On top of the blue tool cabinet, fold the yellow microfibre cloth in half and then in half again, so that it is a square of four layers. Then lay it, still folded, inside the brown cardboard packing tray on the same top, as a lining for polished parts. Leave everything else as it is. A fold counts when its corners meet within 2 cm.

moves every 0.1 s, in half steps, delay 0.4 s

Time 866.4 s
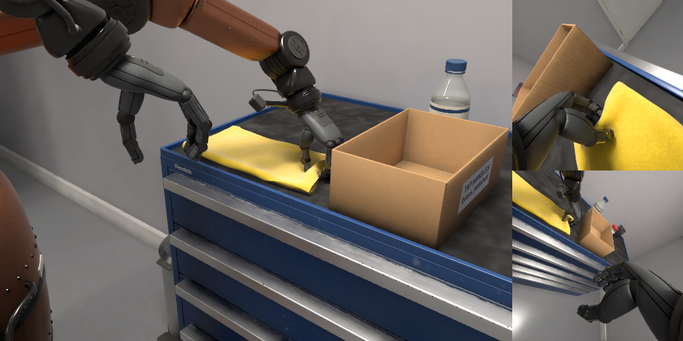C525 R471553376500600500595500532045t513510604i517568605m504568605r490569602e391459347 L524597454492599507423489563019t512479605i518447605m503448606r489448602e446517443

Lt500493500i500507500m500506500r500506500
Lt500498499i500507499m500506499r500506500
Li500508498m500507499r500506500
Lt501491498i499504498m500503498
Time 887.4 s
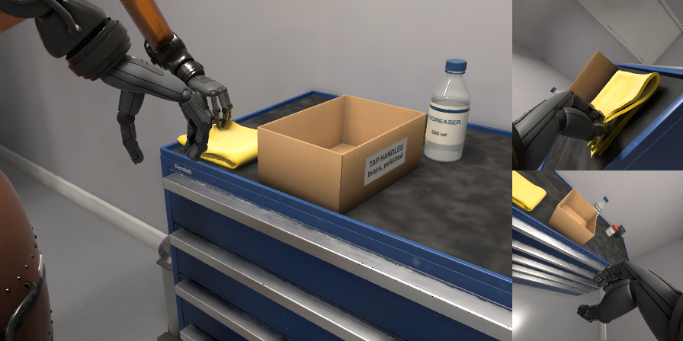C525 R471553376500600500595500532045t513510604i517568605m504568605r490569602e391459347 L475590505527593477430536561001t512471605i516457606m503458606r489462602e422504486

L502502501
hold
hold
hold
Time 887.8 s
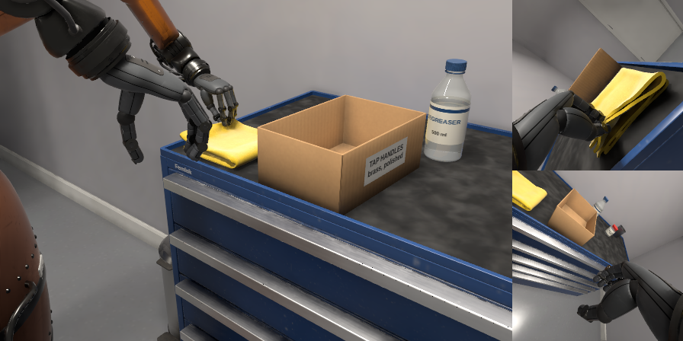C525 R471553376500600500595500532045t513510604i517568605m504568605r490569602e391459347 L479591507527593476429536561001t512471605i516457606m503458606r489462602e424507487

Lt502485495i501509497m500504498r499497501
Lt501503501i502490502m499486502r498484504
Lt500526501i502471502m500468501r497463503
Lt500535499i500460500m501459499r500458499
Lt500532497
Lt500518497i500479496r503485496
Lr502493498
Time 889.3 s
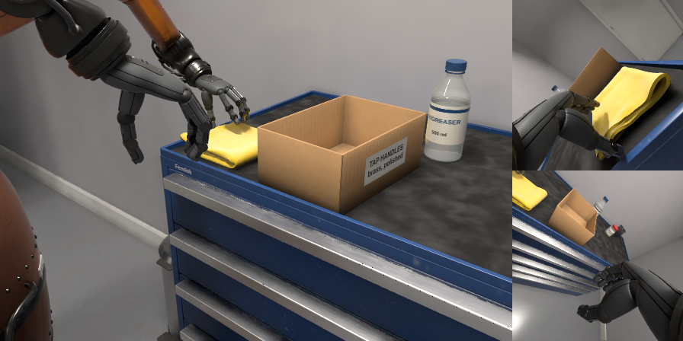C525 R471553376500600500595500532045t513510604i517568605m504568605r490569602e391459347 L478591507526594477429535561077t512506604i518418606m504414605r489414602e423506487

L520472462520500522500
L527482450520500522500
L529486450519500520500
L523488461514500517500
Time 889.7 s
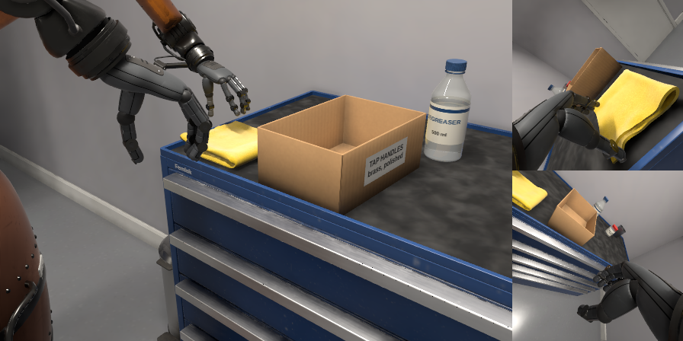C525 R471553376500600500595500532045t513510604i517568605m504568605r490569602e391459347 L480582504514598488426518564079t512508604i518418606m504414605r489414602e423497480

L510494481508500508500e511496470
hold
hold
hold
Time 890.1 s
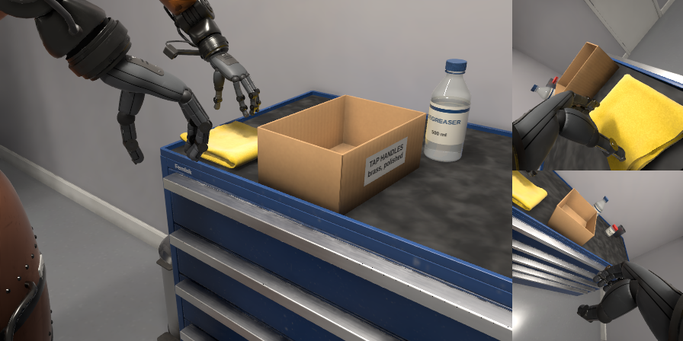C525 R471553376500600500595500532045t513510604i517568605m504568605r490569602e391459347 L485580496501600499424501565079t512507604i518418606m504414605r489414602e426492469

L514508474503500505500
L528518448506500509500
L535530434509500510500
L530538437508500508500
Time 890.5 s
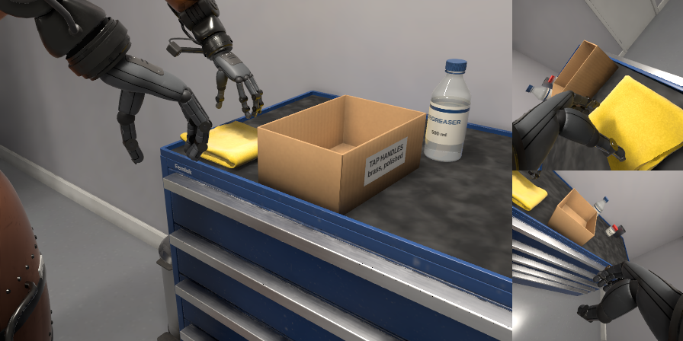C525 R471553376500600500595500532045t513510604i517568605m504568605r490569602e391459347 L485580496500600500424500565079t512507604i518418606m504414605r489414602e427492467

L520546456505500505500
L511550477503500503500e523528486
L502546493e519528495
L500536500
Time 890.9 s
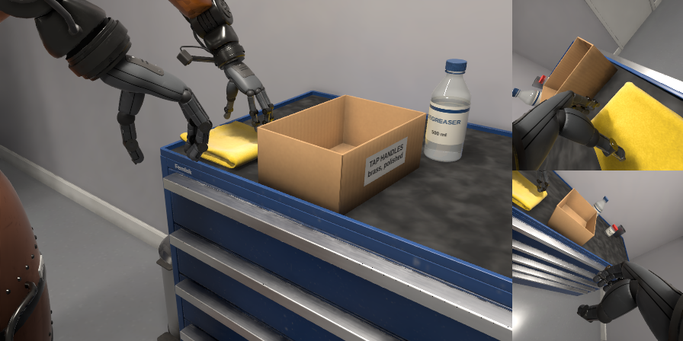C525 R471553375500600500595500532045t513510604i517568605m504568605r490569602e391459347 L491586484494600506425491565079t512507604i518418606m504414605r489414602e432494459

L500520500
L500506500
hold
Lt500499500
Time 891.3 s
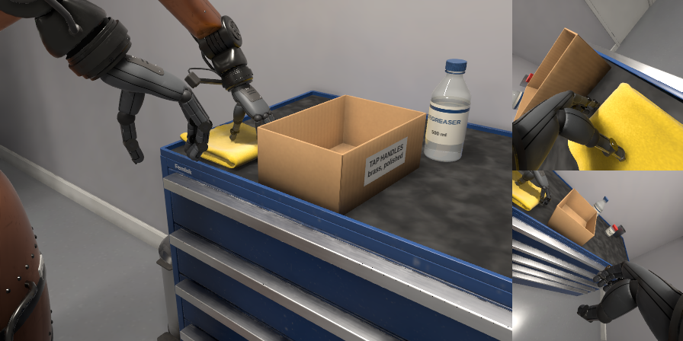C525 R471553376500600500595500532045t513510604i517568605m504568605r490569602e391459347 L492596481492599507425489565079t512507604i518418606m504414605r489414602e436499457

hold
L498500500t500496500i500499499m500505500r500505500
L495498503
L491498506i500499499m500505500r500505500
L490498509m500505500r500505500
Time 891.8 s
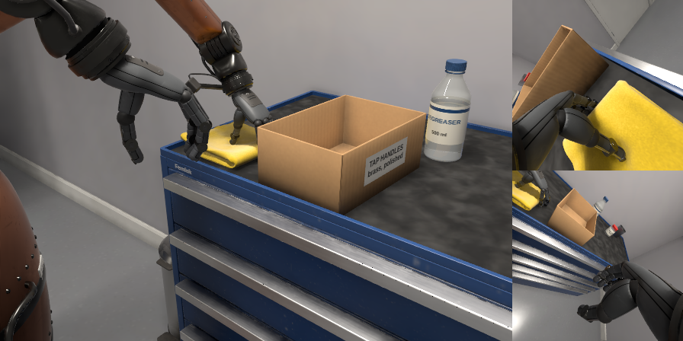C525 R471553376500600500595500532045t513510604i517568605m504568605r490569602e391459347 L493596481492599507425489565079t513507604i518418606m504414605r489414602e436500458

L490498509t500498500i500497498m500505500r500505500
L492500508i500495498m500505500r500505500
L492500508t500498500i500492498m500505500r500505500
L492498508t500496500m500505500r500505500
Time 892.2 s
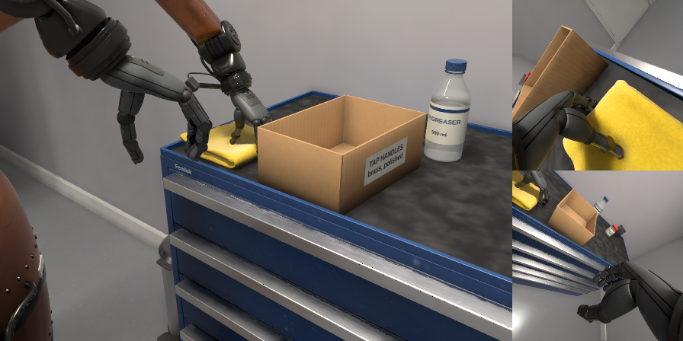C525 R471553376500600500595500532045t513510604i517568605m504568605r490569602e391459347 L491596482492599507425489565072t512504604i518420607m504419605r490419602e435499458

L490498509t500495500m500505500r500505500
L490500509m500505500r500505500
L493500506t500496500m500505500r500505500
L497500503t500496500m500505500r500505500
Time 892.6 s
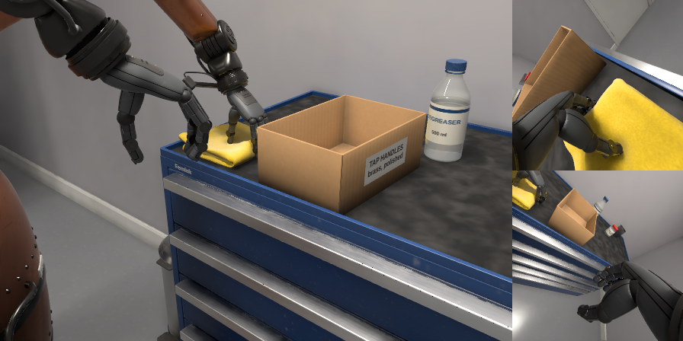C525 R471553376500600500595500532045t513510604i517568605m504568605r490569602e391459347 L490596484492599507425489565067t512501605i517417606m504425605r490425602e435498459

Lt500496500m500505500r500505500
Lt500496500m500505500r500505500
Lt500496500m500505500r500505500
Lt500495500m500505500r500505500
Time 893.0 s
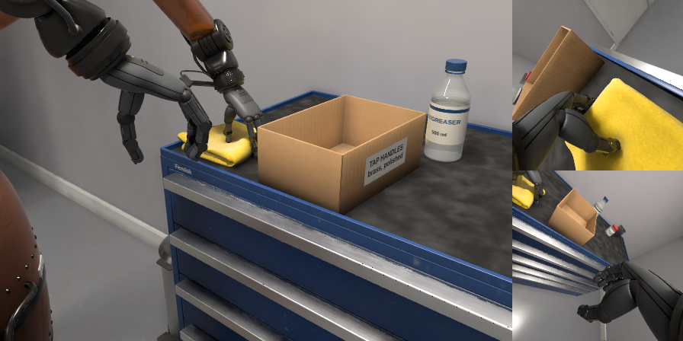C525 R471553376500600500595500532045t513510604i517568605m504568605r490569602e391459347 L488596485492599507425489565061t513496605i518413605m504431605r490431602e434498460

Lm500505500r500505500
Lt500501500m500505500r500505500
Lt500501500m500505500r500505500
Lm500505500r500505500
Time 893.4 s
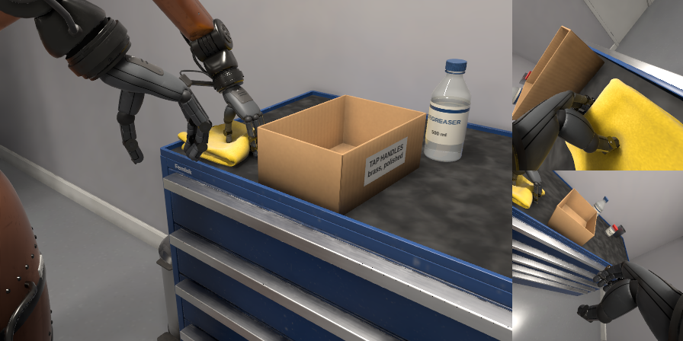C525 R471553376500600500595500532045t513510604i517568605m504568605r490569602e391459347 L488596485492599507425489565056t512493604i518413605m504437605r490437602e434498460

Lm500505500r500505500
Lm500505500r500505500
Lm500505500r500505500
Lm500505500r500505500
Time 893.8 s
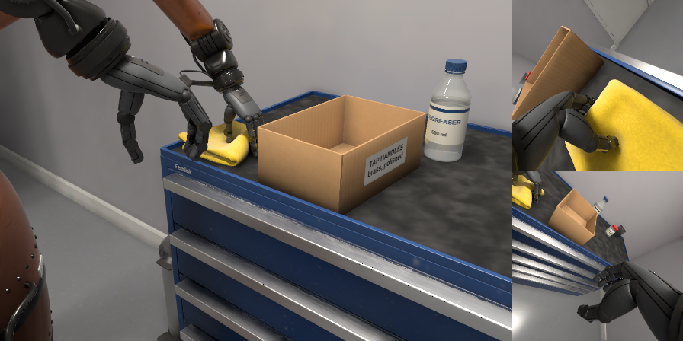C525 R471553376500600500595500532045t513510604i517568605m504568605r490569602e391459347 L488596485492599507425489565052t512493604i518413605m504443605r490443602e434498460

Lm500505500r500505500
Lm500505500r500505500
Lm500505500r500506500
Lm500506500r500506500
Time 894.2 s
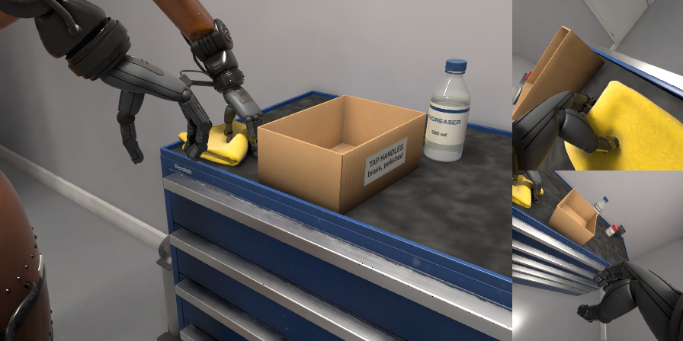C525 R471553376500600500595500532045t513510604i517568605m504568605r490569602e391459347 L488596485492599507425489565050t512493604i518413605m504448605r490448602e434498460

Lm500506500r500506500
Lm500506499r500506499
Lm500506499r500505499
Lt500492500i500503501m500502499r500483499
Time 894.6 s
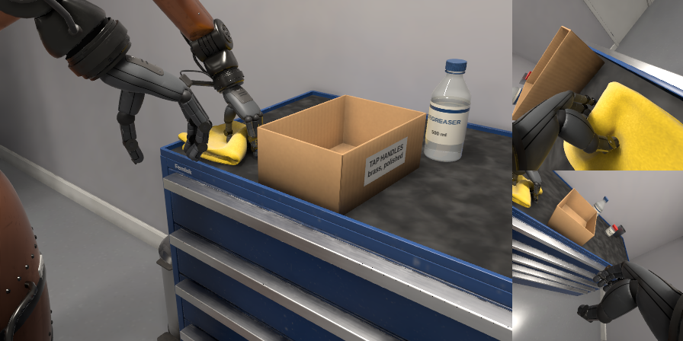C525 R471553376500600500595500532045t513510604i517568605m504568605r490569602e391459347 L488596485492599507425489565048t512493604i518413605m504454606r490454603e434498460

Lt501485499i500507502m500502498
Lt501479498i500511503m500504497
Lt502480497i500510502m500506497r500495500
Lt501483497i500508500m500508497r500501500
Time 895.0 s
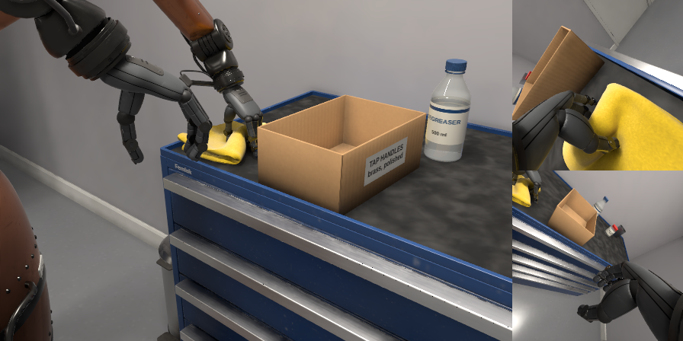C525 R471553376500600500595500532045t513510604i517568605m504568605r490569602e391459347 L488596485492599507425489565045t512494604i518413605m504460606r489458602e434498460

Lt501484497i500505499r500503500
Li500504499m502509497r500504500
Lt502484496i500503499r500504500
Lt502483496i500503499r500504500
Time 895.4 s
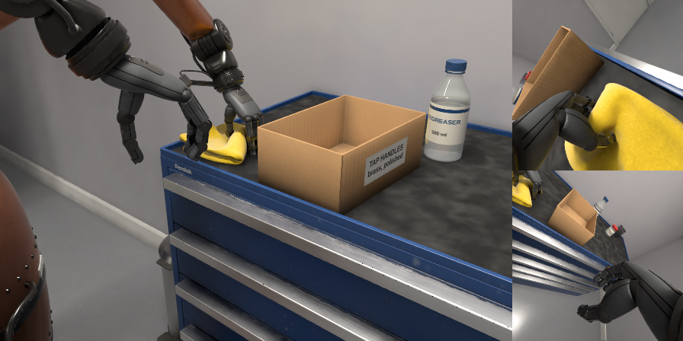C525 R471553376500600500595500532045t513510604i517568605m504568605r490569602e391459347 L488596485492599507425489565030t512484604i518424608m503458605r489442602e434498460

hold
Lt501482496i500502500r500503500
Lt501481496i500502500r500503500
Li500503500r500503500
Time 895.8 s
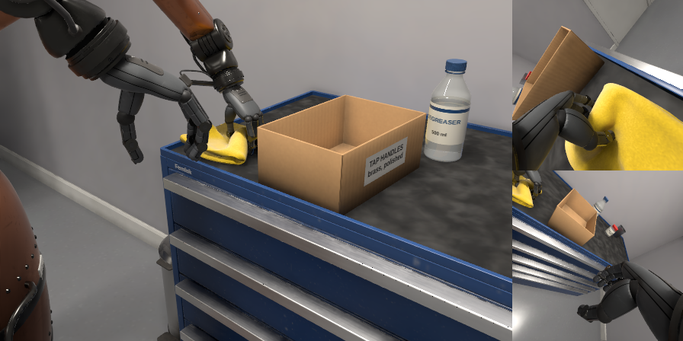C525 R471553376500600500595500532045t513510604i517568605m504568605r490569602e391459347 L488596485492599507425489565026t513483604i517430606m504458607r489447602e434498460

Lt501481495
Lt501480495i500503499r500503500
hold
hold
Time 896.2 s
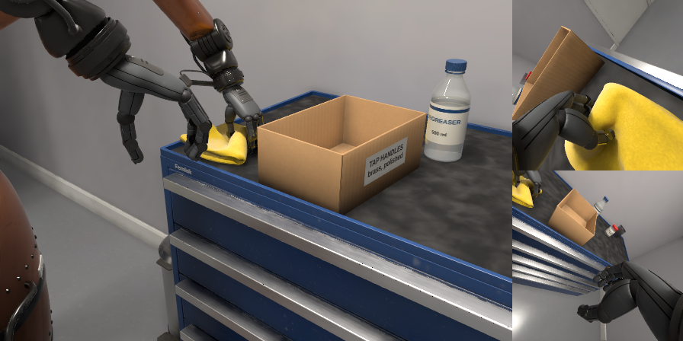C525 R471553376500600500595500532045t513510604i517568605m504568605r490569602e391459347 L488596485492599507425489565023t514481605i517434606m505458607r489451602e434498460

Lt501480495i500501500r500502500
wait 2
L500498500i500501500
L500484500
L500466500t501480495
L497450497500498500500t500480494r500501500
L495440495500496500500i500501500e481464482
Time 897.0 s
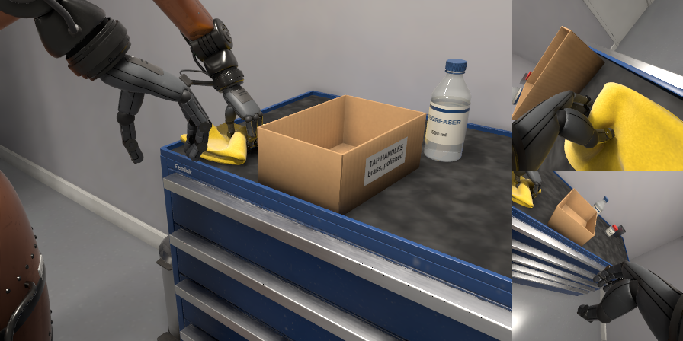C525 R471553376500600500595500532045t513510604i517568605m504568605r490569602e391459347 L488595485492599507425489565021t514480605i517436605m505457608r489454602e434498460

L494430493500496500500r500502500
L491424490500494500500
L486422487500492498500
L484424483498490499500
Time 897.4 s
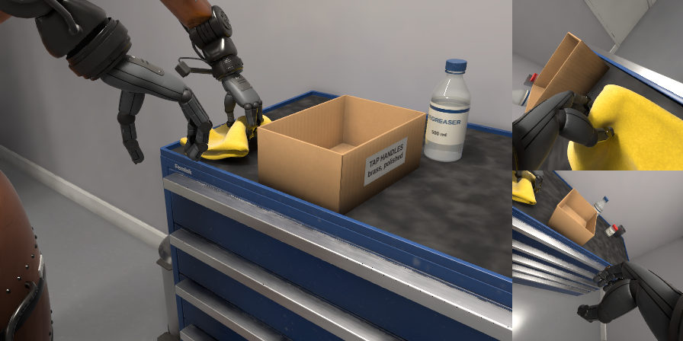C525 R471553376500600500595500532045t513510604i517568605m504568605r490569602e391459347 L487586485492599507424490564020t514478605i517437605m505456608r489454603e431492458

L484430483498490500500e461456477
L486440483500492500500
L491464488500494500500
hold
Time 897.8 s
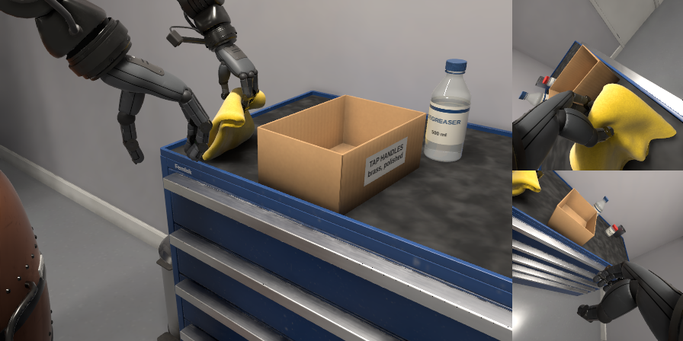C525 R471553376500600500595500532045t513510604i517568605m504568605r490569602e391459347 L485570482493600506421491560019t514478605i517437605m505455608r489455603e422481455

hold
L500500500
hold
hold
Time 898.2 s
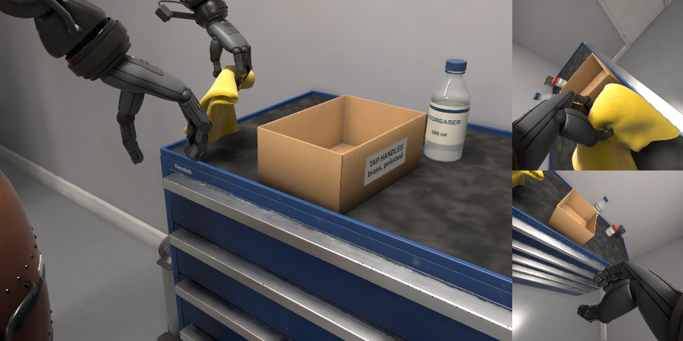C525 R471553376500600500595500532045t513510604i517568605m504568605r490569602e391459347 L483562479493600505418491556019t514478604i517437605m505455608r489455603e417476452

hold
hold
hold
hold
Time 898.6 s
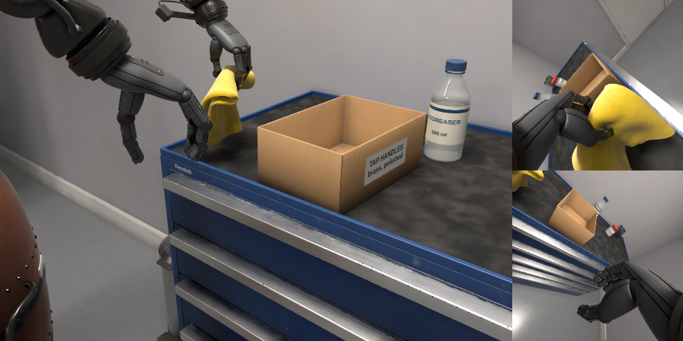C525 R471553376500600500595500532045t513510604i517568605m504568605r490569602e391459347 L483562479493600505418491557019t514478604i517437605m505455608r489455603e417476452

hold
hold
hold
hold
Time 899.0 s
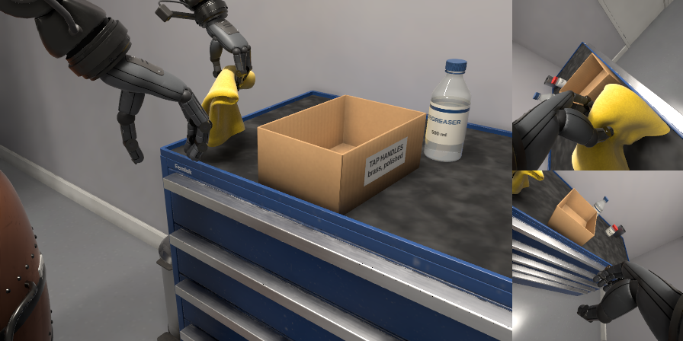C525 R471553376500600500595500532045t513510604i517568605m504568605r490569602e391459347 L483562479493600505418491557019t514478604i517437605m505455608r489455603e417476452

hold
hold
hold
hold
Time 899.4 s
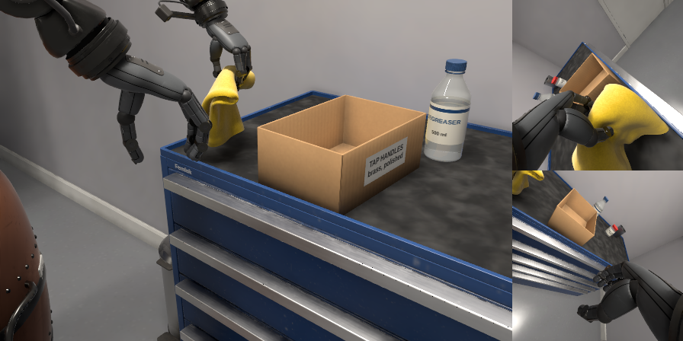C525 R471553376500600500595500532045t513510604i517568605m504568605r490569602e391459347 L483562479493600505418491557019t514478604i517437605m505455608r489455603e417476452

hold
hold
hold
hold
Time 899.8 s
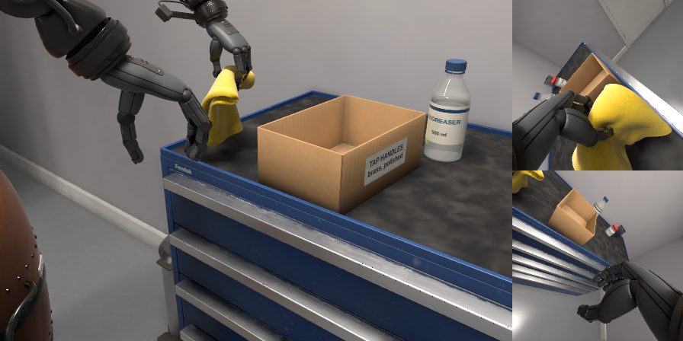C525 R471553376500600500595500532045t513510604i517568605m504568605r490569602e391459347 L483562479493600505418491557019t514478604i517437605m505455608r489455603e417476452

hold
hold
hold
hold
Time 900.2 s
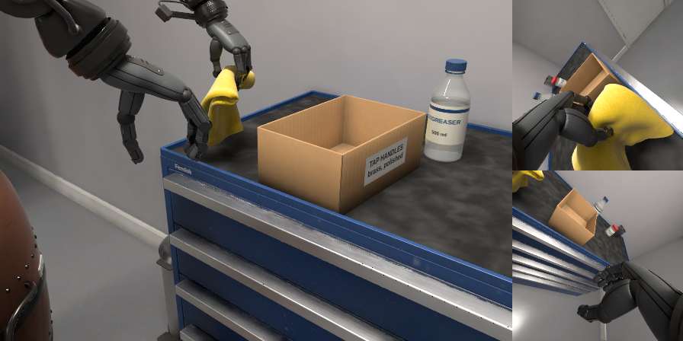C525 R471553376500600500595500532045t513510604i517568605m504568605r490569602e391459347 L483562479493600505418491557019t514478604i517437605m505455608r489455603e417476452

hold
hold
hold
hold
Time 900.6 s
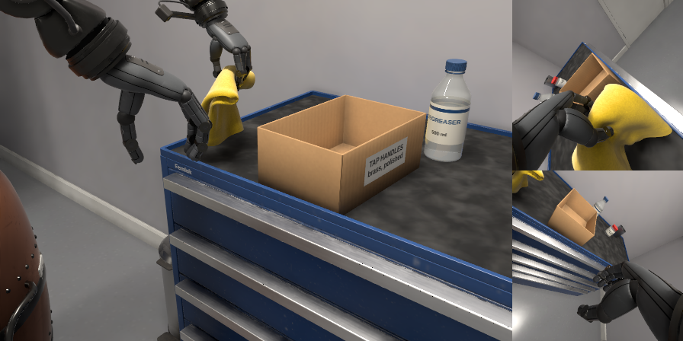C525 R471553376500600500595500532045t513510604i517568605m504568605r490569602e391459347 L483562479493600505418491557019t514478604i517437605m505455608r489455603e417476452

hold
hold
hold
hold
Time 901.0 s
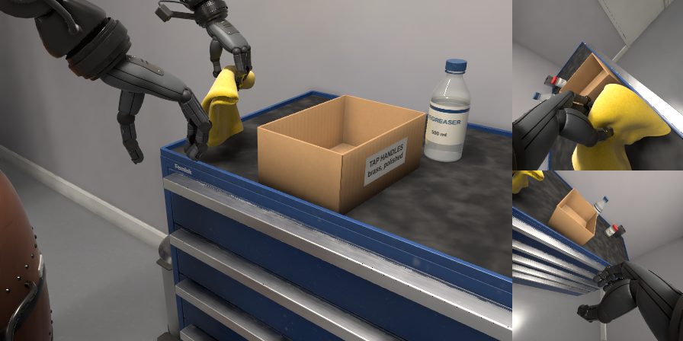C525 R471553376500600500595500532045t513510604i517568605m504568605r490569602e391459347 L483562479493600505418491557019t514478604i517437605m505455608r489455603e417476452

Le485494524
Le476492543
Le472492546
Le477496541
Le479498538
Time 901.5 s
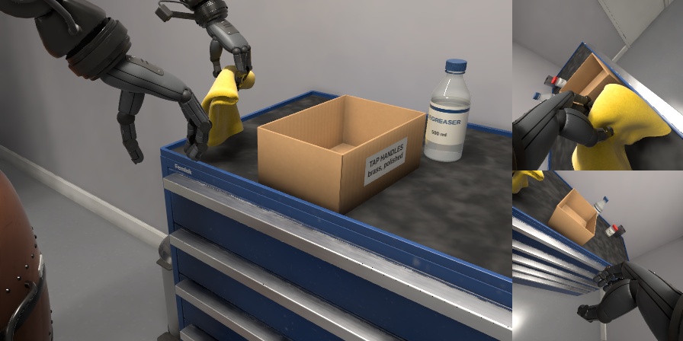C525 R471553376500600500595500532045t513510604i517568605m504568605r490569602e391459347 L483562479493600505418491557019t514478604i517437605m505455608r489455603e416475454

Le480500538
Le480502536
Le481504533
Le483506533
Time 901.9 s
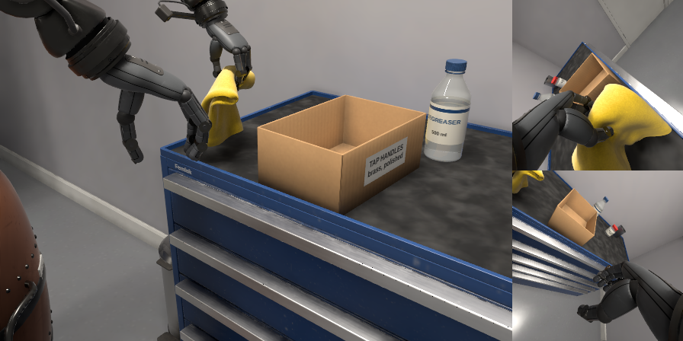C525 R471553376500600500595500532045t513510604i517568605m504568605r490569602e391459347 L483562479493600505418491557019t514478604i517437605m505455608r489455603e411474463

Le485506531
Le487506530
L500498498e486506526
L494496485500490500500e482494509
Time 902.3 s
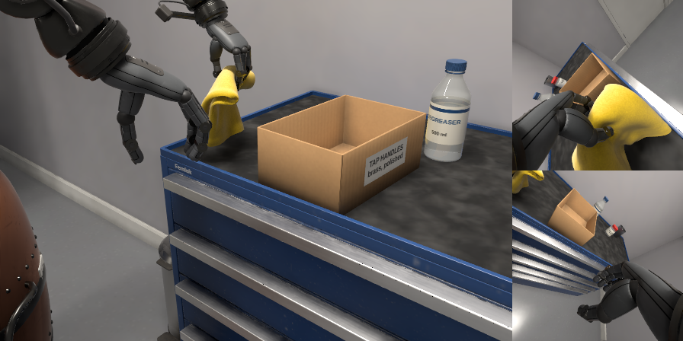C525 R471553376500600500595500532045t513510604i517568605m504568605r490569602e391459347 L483562479493600505418491557019t514478604i517437605m505455608r489455603e407475470

L488492470500480500500
L487486454500472500500
L485486446500468500500
L482484445500464500500
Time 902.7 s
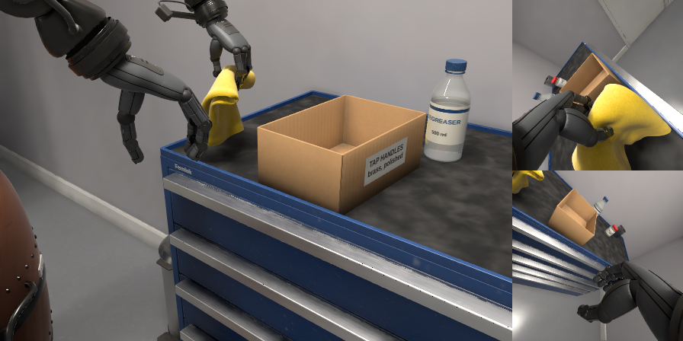C525 R471553376500600500595500532045t513510604i517568605m504568605r490569602e391459347 L483562479493600505418491556019t514478604i517437605m505455608r489455603e403475475

L482484445500462500500
L482484443500462500500
L484486442500462502500
L491488440500460502500
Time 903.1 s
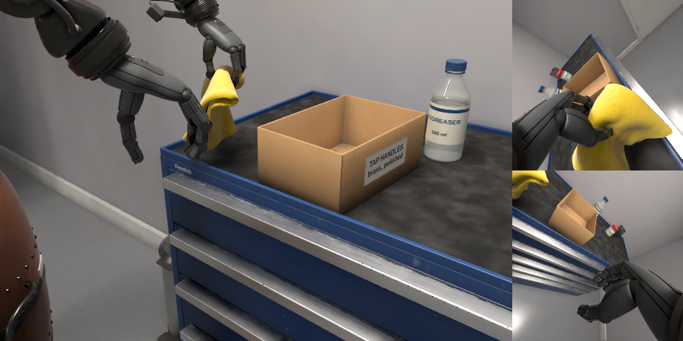C525 R471553376500600500595500532045t513510604i517568605m504568605r490569602e391459347 L480559469492600503408492537019t513477604i517437605m505455609r489455603e397469468

L499490438500460500500
L511494437500460500500
L522496439500460500500
L532498438500462500500
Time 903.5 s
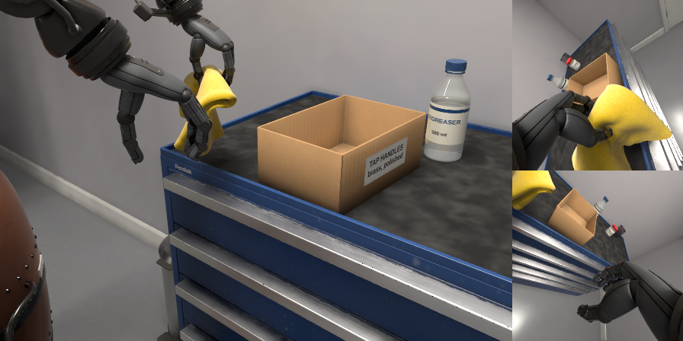C525 R471553376500600500595500532045t513510604i517568605m504568605r490569602e391459347 L477556457491600501401491510019t512477604i517437605m505454609r489455603e394464457

L542498438500462500500
L549502440500460500500
L554504441500460500500
L554506441500462500500
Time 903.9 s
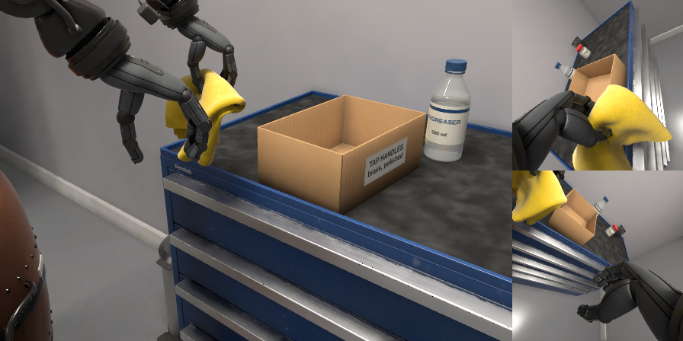C525 R471553376500600500595500532045t513510604i517568605m504568605r490569602e391459347 L480555444491600499402491482019t511477604i517437605m505454609r489455603e398463436

L556508443500462500500
L564510459501466498500
L572514482502470493500m499514493
L572518517504480491500
